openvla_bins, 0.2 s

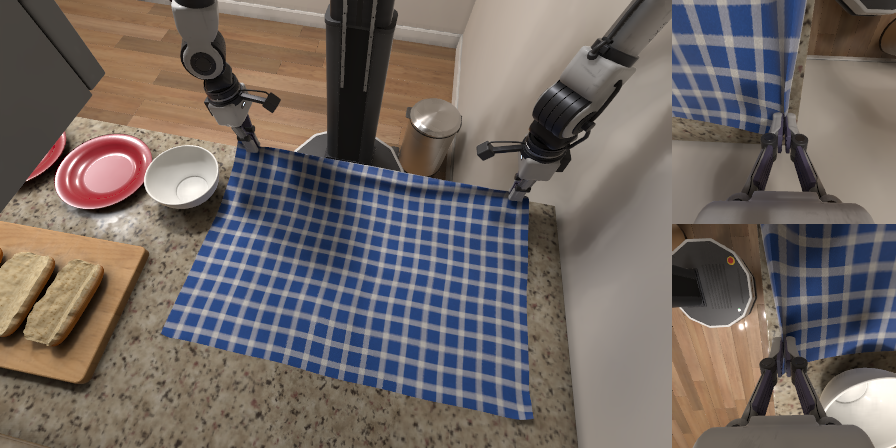R -188 -179 739, 15 51 85, -22 85 -47, 2. L 379 -66 691, 13 50 86, 22 -85 47, 2. Camera 632, 1 -45 -89

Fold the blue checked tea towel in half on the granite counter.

133 108 107 136 137 121 0 132 108 106 135 140 120 0
